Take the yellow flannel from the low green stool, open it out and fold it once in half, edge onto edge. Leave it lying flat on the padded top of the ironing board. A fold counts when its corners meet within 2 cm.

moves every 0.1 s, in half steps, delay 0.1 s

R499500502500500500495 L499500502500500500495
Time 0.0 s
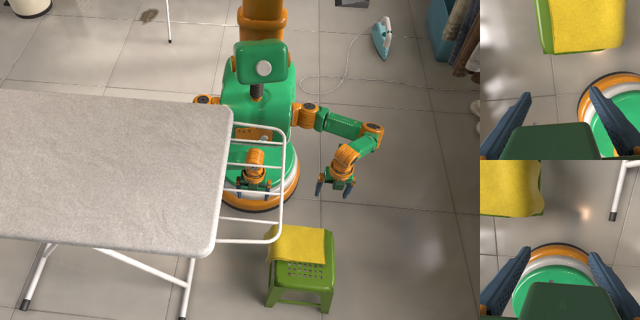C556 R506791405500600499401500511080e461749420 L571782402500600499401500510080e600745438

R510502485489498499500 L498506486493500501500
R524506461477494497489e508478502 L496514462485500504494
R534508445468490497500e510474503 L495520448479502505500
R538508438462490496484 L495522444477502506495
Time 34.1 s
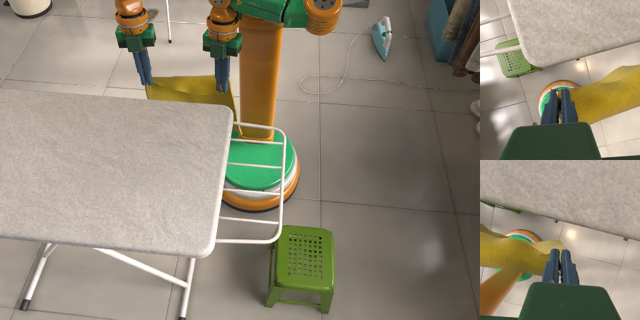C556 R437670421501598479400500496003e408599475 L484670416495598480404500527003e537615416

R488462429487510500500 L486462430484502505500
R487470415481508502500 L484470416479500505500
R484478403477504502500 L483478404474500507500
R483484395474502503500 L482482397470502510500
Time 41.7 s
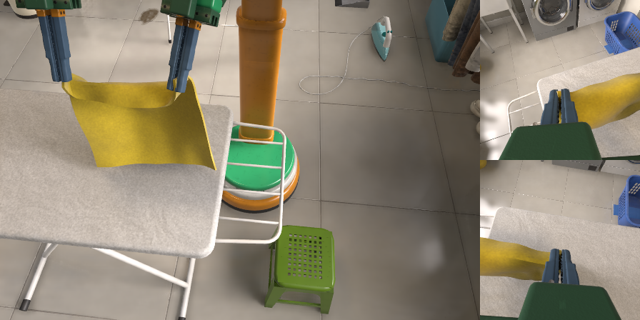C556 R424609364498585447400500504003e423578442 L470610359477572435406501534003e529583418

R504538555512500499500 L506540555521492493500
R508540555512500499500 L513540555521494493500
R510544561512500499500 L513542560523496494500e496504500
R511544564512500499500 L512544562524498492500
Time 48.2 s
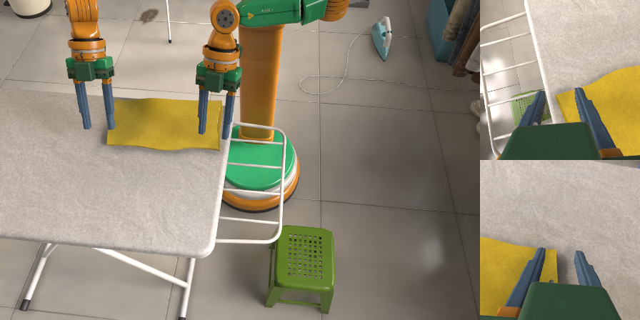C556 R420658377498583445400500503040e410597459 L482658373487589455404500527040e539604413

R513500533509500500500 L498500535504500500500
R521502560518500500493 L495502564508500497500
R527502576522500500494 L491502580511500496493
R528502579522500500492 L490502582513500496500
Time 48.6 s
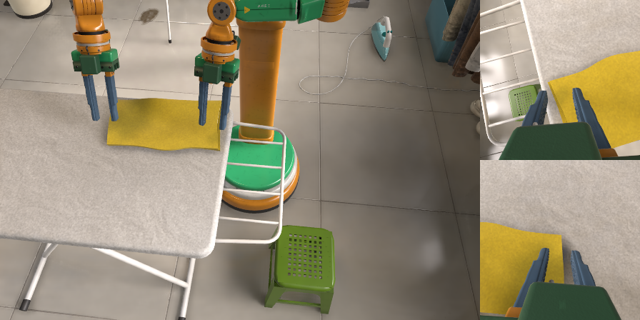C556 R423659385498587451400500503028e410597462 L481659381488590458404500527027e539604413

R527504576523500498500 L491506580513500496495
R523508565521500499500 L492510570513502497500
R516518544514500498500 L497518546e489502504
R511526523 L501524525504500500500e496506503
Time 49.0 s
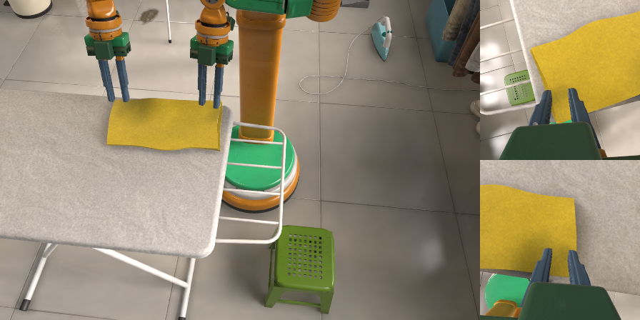C556 R427660399498593463400499503022e409597467 L478660396490593466404500528022e536605414

R506530510 L502528510
R504530506 L502530505
R502528505 L503530504
R502526505502500501500 L503526504
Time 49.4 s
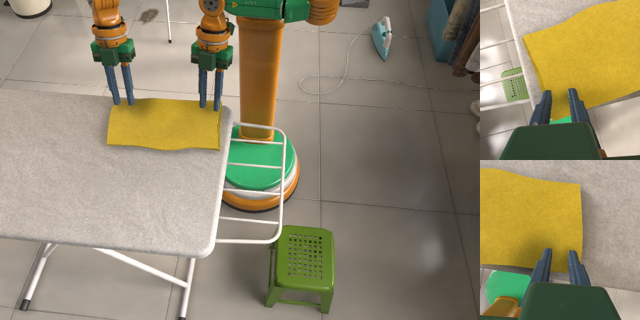C556 R428666401499594465400500503022e409598467 L478666398490594467404500527022e535608415

R498518499 L503518499
R492510494 L504510491
R487506487 L504506484
R482506482 L502504479
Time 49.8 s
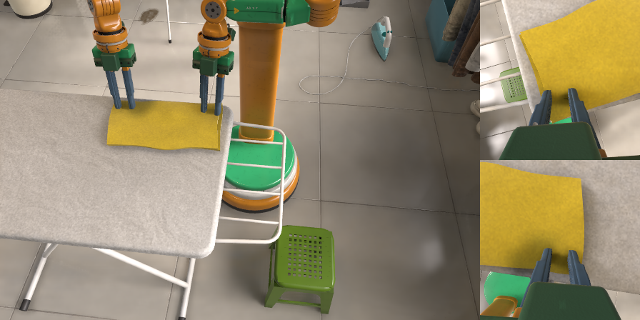C556 R427669401499594466400500503022e409598466 L478669397490594467404499528022e535610415

R481504479 L501504476
R481502479 L501500476
R487490485 L503488481
R493472492499500502514 L504470491500500500513
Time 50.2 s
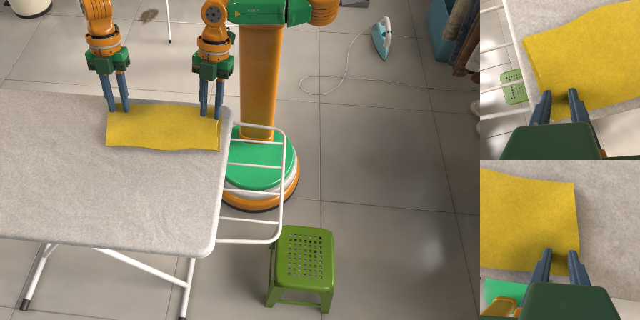C556 R424669398499594466400500503022e409598464 L478669394490594467404499528022e535610415

R495448502 L508448502
R496426513497500501526 L513428513498500499530
R496414522 L517416520
R493412523499500502524 L519412521500500500525
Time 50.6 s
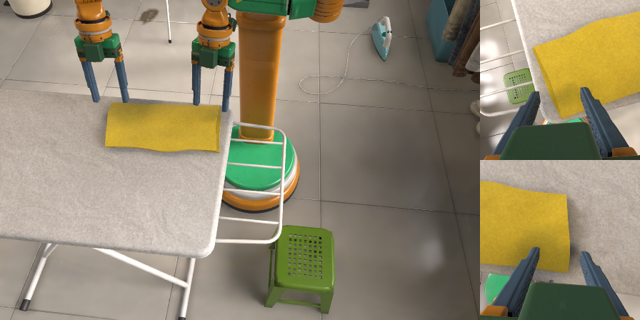C556 R422657398499594465400500503056e409597467 L480657394490594467404500528056e537605414

R488410519e499492506 L520412519e506448496
R489416517e502488505 L519418516501498498500
R494448513e502490501 L514448512
R499480506e501494498 L508478506
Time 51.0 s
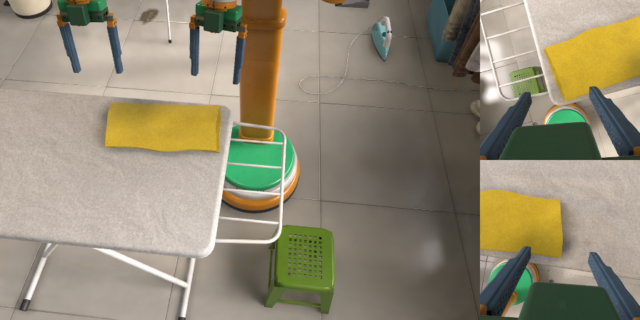C556 R420639402499594465400500503080e408595471 L483640397490594467404499527080e539595413

Re502498496
L502500501
hold
hold
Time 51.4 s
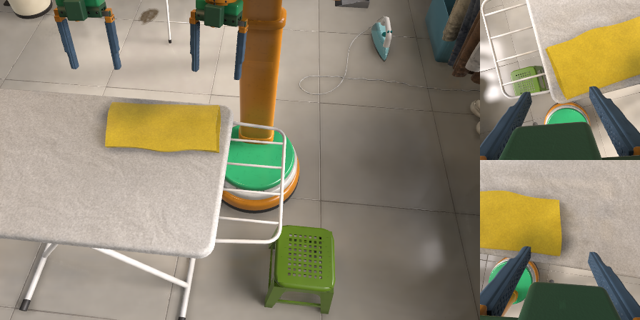C556 R420639402499594465400500503080e408594471 L483639397491594467404500527080e539593413

hold
hold
hold
hold
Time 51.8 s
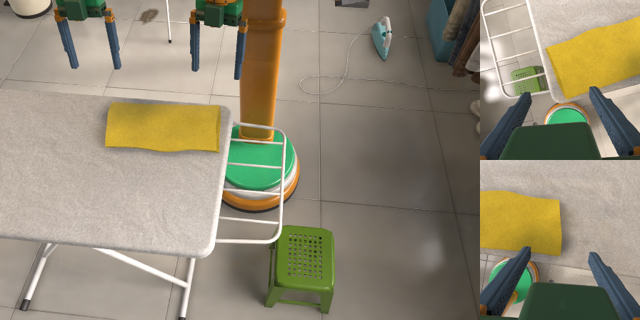C556 R420639402498594465400500503080e408594472 L484639398491594467404500527080e539593413

hold
hold
hold
hold
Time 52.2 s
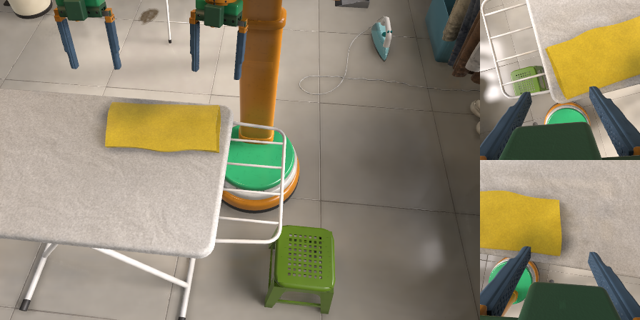C556 R420639402498594465400500503080e408594471 L483639398491594467404500527080e539593413

done
